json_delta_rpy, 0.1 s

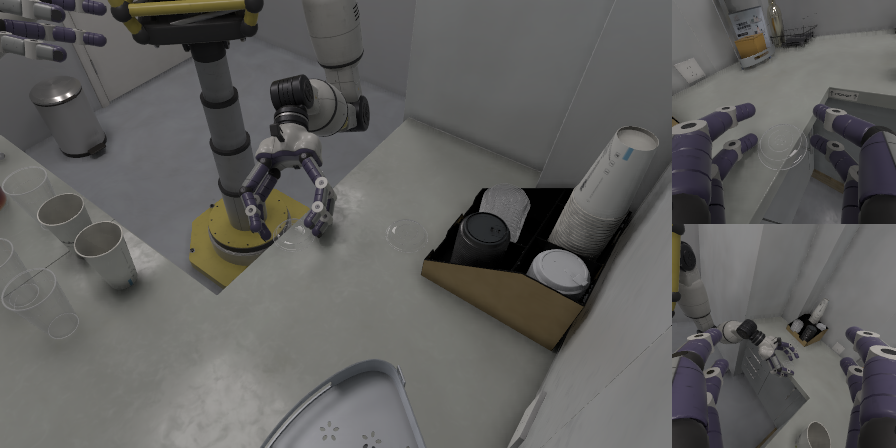R 567 -116 425, 4 96 -27, 92 7 37, 202, tips 29 -117 235, 29 116 235, -29 116 235, -29 -116 235. L 738 214 39, 92 -11 -37, -20 -96 -20, 95, tips 29 60 235, 29 -60 235, -29 -60 235, -29 61 235. Camera 1418 259 813, -65 6 -76, 11 99 -2

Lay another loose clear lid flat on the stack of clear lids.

{"left": {"grip": 0.36, "thumb": {"thumb_x": 0.0, "thumb_y": -3.0, "thumb_z": 0.0}, "index": {"index_x": 0.0, "index_y": 3.0, "index_z": 0.0}, "middle": {"middle_x": 0.0, "middle_y": 3.0, "middle_z": 0.0}, "ring": {"ring_x": 0.0, "ring_y": -3.4, "ring_z": 0.0}}}
